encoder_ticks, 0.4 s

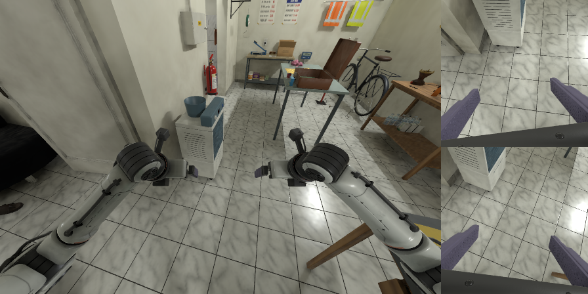R joints 34 36 -35 126 29 -101 47, 501 -202 958, 57 0 -82, 0 -100 0, 128. L joints 35 26 -37 124 22 -106 47, 503 159 957, 56 0 -83, 0 -100 0, 128. Torso joints 400. Base. Head 0 40. Camera 154 0 1378, 77 0 -64, 0 -100 0
2431,2458,1650,3481,2378,898,2586,128,2441,2344,1624,3455,2293,837,2577,128,400,0,0,2048,2048,2504

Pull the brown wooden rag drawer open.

2431,2458,1650,3482,2377,898,2587,128,2441,2344,1624,3455,2293,838,2577,128,400,0,0,1922,2048,2504
